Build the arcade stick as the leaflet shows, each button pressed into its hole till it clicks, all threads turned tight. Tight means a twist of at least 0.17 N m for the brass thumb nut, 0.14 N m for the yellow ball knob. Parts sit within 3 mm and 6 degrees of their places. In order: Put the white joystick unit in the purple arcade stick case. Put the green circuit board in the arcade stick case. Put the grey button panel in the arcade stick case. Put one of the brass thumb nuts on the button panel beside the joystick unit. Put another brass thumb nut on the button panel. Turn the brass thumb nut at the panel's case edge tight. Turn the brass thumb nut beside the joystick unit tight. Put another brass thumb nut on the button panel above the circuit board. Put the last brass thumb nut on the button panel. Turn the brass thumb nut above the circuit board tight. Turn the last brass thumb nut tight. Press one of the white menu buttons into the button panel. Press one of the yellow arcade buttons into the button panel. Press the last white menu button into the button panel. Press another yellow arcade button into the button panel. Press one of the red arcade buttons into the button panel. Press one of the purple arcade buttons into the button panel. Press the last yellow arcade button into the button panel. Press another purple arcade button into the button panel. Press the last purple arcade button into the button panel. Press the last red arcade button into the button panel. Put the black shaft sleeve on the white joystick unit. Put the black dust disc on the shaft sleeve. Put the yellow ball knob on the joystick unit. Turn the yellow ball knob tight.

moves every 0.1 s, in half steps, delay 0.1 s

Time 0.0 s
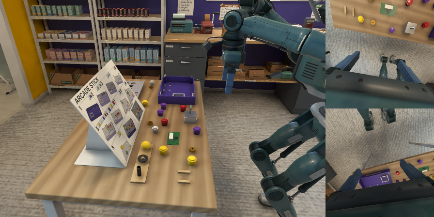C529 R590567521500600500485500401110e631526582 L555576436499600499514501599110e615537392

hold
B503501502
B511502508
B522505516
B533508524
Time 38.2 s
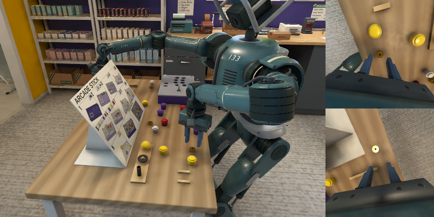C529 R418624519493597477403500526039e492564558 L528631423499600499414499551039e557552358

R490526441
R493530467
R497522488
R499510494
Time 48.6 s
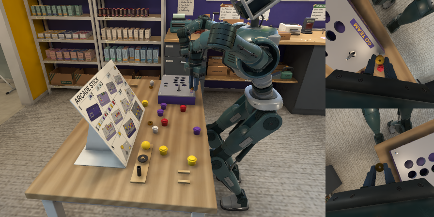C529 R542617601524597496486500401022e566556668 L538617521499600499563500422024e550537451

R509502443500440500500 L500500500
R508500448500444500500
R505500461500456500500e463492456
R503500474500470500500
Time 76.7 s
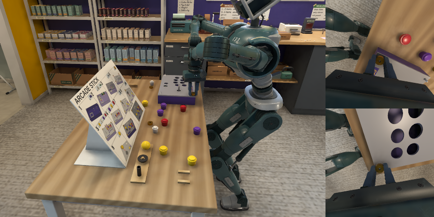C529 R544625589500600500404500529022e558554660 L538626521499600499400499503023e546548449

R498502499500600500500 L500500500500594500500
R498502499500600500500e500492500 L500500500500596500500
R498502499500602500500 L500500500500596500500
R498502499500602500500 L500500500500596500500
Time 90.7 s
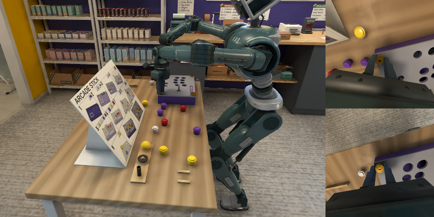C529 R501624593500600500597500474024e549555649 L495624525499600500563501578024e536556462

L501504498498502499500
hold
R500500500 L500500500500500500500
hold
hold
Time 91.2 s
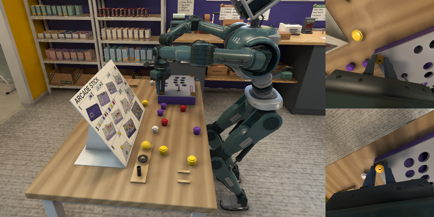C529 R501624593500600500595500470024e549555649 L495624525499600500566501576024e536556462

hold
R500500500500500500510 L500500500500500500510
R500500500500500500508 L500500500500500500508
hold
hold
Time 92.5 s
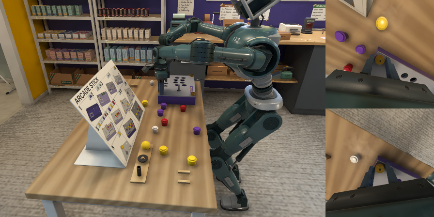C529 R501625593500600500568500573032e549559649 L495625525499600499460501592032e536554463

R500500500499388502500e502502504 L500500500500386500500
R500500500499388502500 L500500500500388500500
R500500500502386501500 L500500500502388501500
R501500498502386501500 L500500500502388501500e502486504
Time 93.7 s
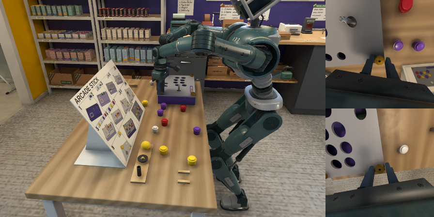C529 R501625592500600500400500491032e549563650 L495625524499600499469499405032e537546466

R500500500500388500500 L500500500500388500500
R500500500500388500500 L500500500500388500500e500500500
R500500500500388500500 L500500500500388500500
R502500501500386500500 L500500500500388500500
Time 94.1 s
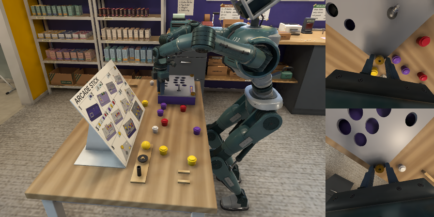C529 R501625592500600500448500414032e549564650 L495625524499600499558500419032e537543467

R502500501500386500500 L500498500500388500500e500500500
R500500500500388500500 L500500500500388500500
R498500499500390500500 L501502498500390500500
R498500499500420500500e498496496 L500500500500420500500
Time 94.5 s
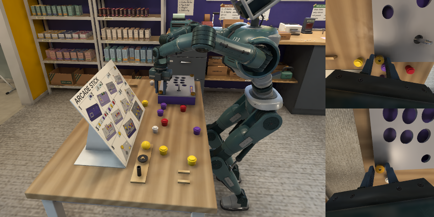C529 R501625592500600500529500404032e549565651 L495625524499600499599501488032e537542468

R499500502500460500500 L499500502500458500500
R498500499500486500500 L499500502500484500500
R500500500
L500500500
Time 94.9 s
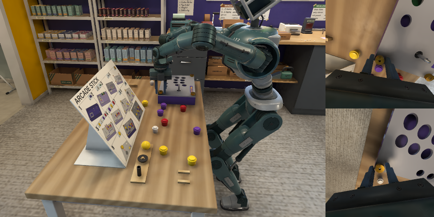C529 R501625593500600500546500411032e549564650 L495625525499600499600501508032e537541469

R500500500500500500468 L500500500500502500468
hold
hold
hold
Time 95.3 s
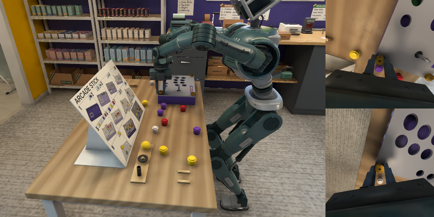C529 R501625593500600500546500411024e549564650 L495625525499600499600501507024e537541469

R500500500500504500500 L500500500500502500500
R500500500500536500500 L500500500500536500500
R500500500500576500500 L500500500500578500500
R500500500500600500500 L500500500500600500500
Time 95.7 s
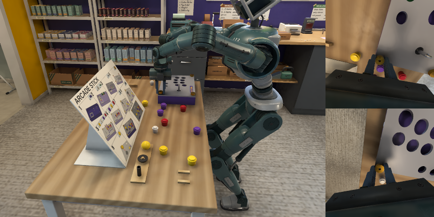C529 R501625593500600500520500402024e549564650 L495625525499600499598501479024e537543468

R500500500500606500500 L500500500500606500500
R500500500500606500500 L500500500500606500500e496512492
R500500500500606500500 L500500500500606500500
R500500500500606500500 L500500500500606500500
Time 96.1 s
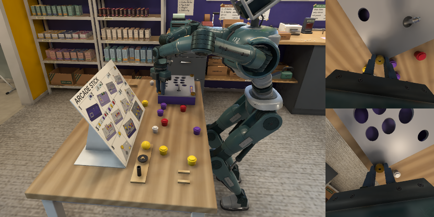C529 R501625593500600500445500417024e549563650 L495625525499600499555500416024e536546466

R500500500501606498500 L500500500500606500500
R500500500501606498500 L500500500500606500500
R500500500500606500500e500490497 L500500500500608500500e499512494
R500500500500606500500 L500500500500608500500
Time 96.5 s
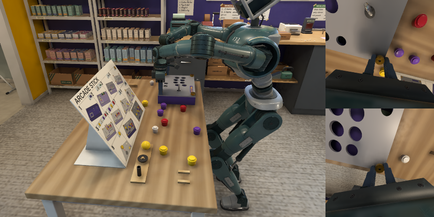C529 R501625593500600500402500480024e549563650 L495625525499600500478499402024e536550464

R500500500500606500500 L500500500500606500500
R500500500500606500500 L500500500500606500500
R500502500500606500500 L500500500500606500500e500506497
R500502500500606500500 L500500500500606500500
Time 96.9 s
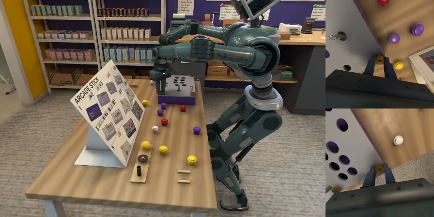C529 R501625593500600500417500556024e549562650 L495625525500600499415499447024e536552463

R500502500500606500500 L500500500500606500500
R500502500500606500500e500490497 L500500500500608500500
R500502500500606500500 L500500500500606500500
R500502500500606500500 L500500500500606500500e501506496
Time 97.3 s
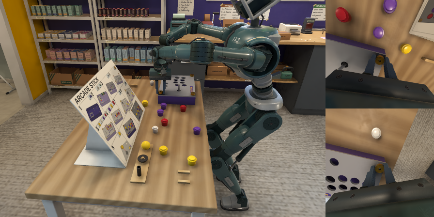C529 R501625593500600500481500598024e549560650 L495625525500600499403500523024e535555463

R500502500500606500500 L501500498500606500500
R500502500500606500500 L501502498500608500500
R500502500500606500500 L501502498500608500500
R500502500500606500500e500490497 L500502500500606500500e501502498
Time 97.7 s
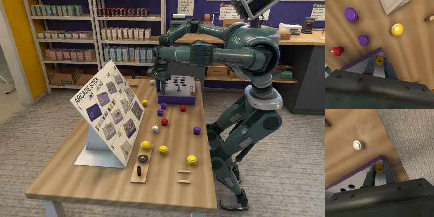C529 R501625593500600500556500583024e549559649 L495625525499600499448500586024e535557462

R500502500500606500500 L500502500500606500500
R500502500500606500500 L501502498500606500500
R500502500500606500500 L501502498500606500500
R500502500500606500500 L501502498500606500500
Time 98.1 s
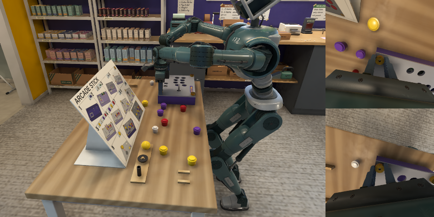C529 R501625592500600500598500519024e549557649 L495625525499600499524501597024e535558461

R500502500500604500500e501490498 L501502498500604500500
R500502500500570500500 L501502498500572500500
R500502500500528500500 L501502498498530499500
hold
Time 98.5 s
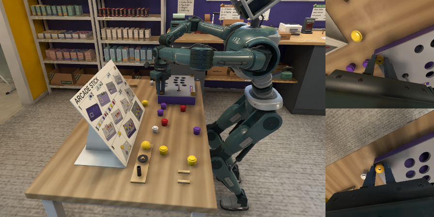C529 R501625592500600500595500468024e549556648 L495625525499600500569501572024e535560461

hold
R500502500500500500510 L501502498500498500510
R500502500500500500508 L501502498500498500508
hold
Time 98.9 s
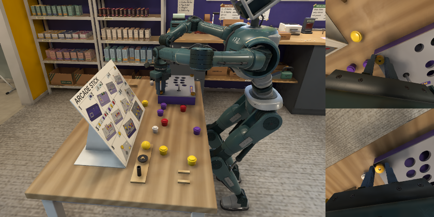C529 R501625593500600500594500467034e549556648 L496625525499600500569501572031e535560461

hold
R500498500500484500500 L499498502500484500500
R500500500500448500500 L499498502500440500500e500490503
R500500500500418500500 L500500500500404500500
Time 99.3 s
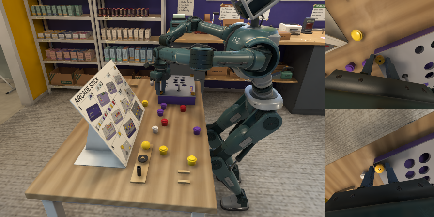C529 R501625592500600500599500484032e549556649 L495625525499600499554501584032e535559461

R500500500500406500500 L500500500500390500500
R500500500500404500500 L500500500500388500500
R500500500500404500500 L500500500500386500500e500488503
R500500500500404500500 L500500500500386500500
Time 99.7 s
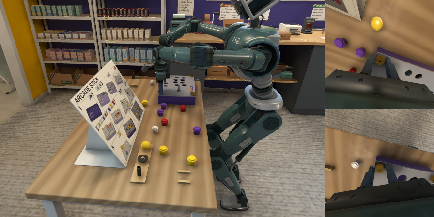C529 R501625592500600500585500552032e549558649 L495625525499600499474501597032e535557462

R500500500500404500500 L500500500500388500500
R500500500500404500500 L500500500500388500500e502492501
R499500502500404500500e500502500 L500500500502388501500
R499500502500402500500 L500500500502386501500
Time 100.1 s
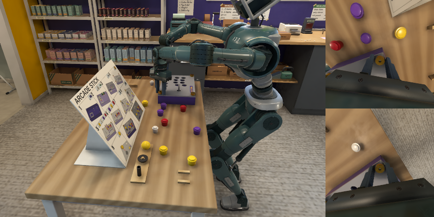C529 R501625593500600500530500595032e549560649 L495625525499600499411500546032e536555462

R500500500500404500500 L500500500500388500500e502484504
R500500500500404500500 L500500500500388500500
R500500500500404500500 L500500500500388500500
R500500500500404500500 L500500500501388498500
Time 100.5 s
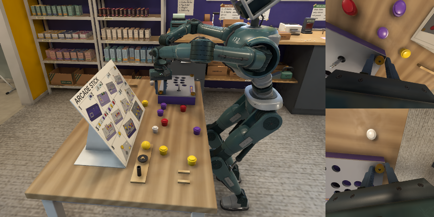C529 R501625593500600500460500592032e549561650 L495625525499600499407499464032e536553463

R500500500500404500500 L500500500500388500500
R500500500500404500500 L500500500500388500500e502486504
R500500500500404500500 L502500501500386500500
R500500500500404500500e500500500 L500500500500386500500
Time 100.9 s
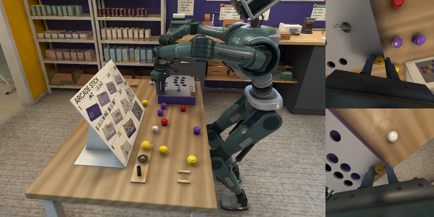C529 R501625593500600500410500543032e549562650 L495625525499600500464499407032e536550464

R500500500498404499500 L500500500500388500500
R501500498498404499500 L500500500500388500500e501484508
R500500500500404500500 L500500500500388500500
R500500500499404502500 L500500500500388500500
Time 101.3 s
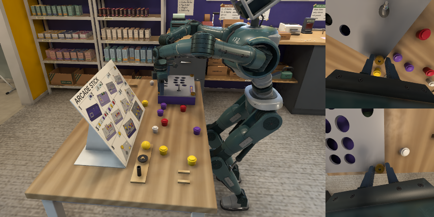C529 R501625593500600500404500473032e549563650 L495625525499600500545500411032e536547465

R500500500500404500500 L500500500500388500500e501482511
R500500500500404500500 L499500502500388500500
R500500500500404500500 L500498500500386500500
R500500500500416500500 L500500500501402498500
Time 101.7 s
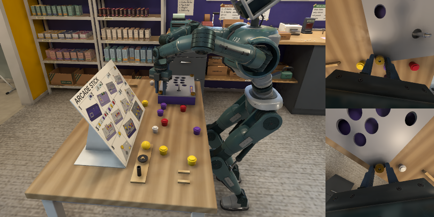C529 R501625593500600500445500417032e549564650 L495625525499600499597501474032e537544467

R500500500500446500500 L500500500501440498500
R500500500500476500500 L500500500500474500500
hold
hold
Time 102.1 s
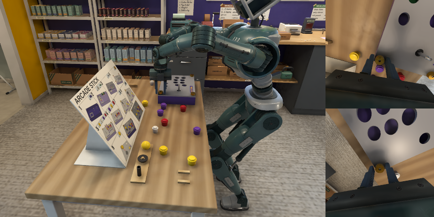C529 R501625593500600500468500405032e549565650 L495625525499600500600501502032e537543468

R500500500500500500468 L500500500500500500468
hold
hold
hold
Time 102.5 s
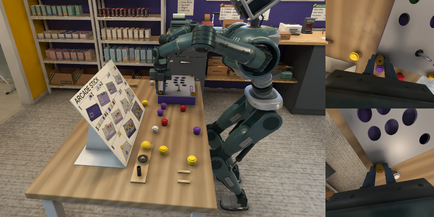C529 R501625593500600500468500405024e549565650 L495625525499600500600501503024e537543468

R500500500500504500500 L501500498498504499500
R500500500500530500500e498490496 L501500498498536499500
R500500500500566500500 L500500500500576500500e498508496
R500500500500586500500 L500500500500600500500
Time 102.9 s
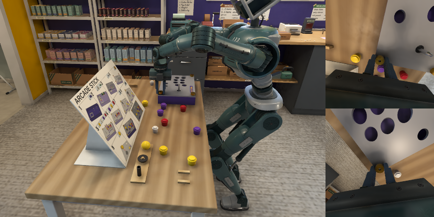C529 R501625593500600500446500416024e549563650 L495625525499600499597501475024e537544467

R500500500500590500500 L500500500500606500500
R500500500500590500500 L500500500500606500500
R500500500500590500500 L500500500500604500500
R500502500500590500500 L500500500500604500500
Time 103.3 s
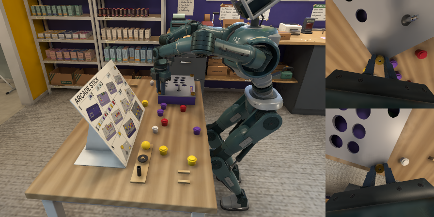C529 R501625593500600500406500467024e549563650 L495625525499600499551500414024e536547465

R500502500500590500500 L500500500500606500500e499510494
R500502500501590498500 L500500500500606500500
R500502500501590498500 L500500500500606500500
R500502500500590500500 L500500500500606500500
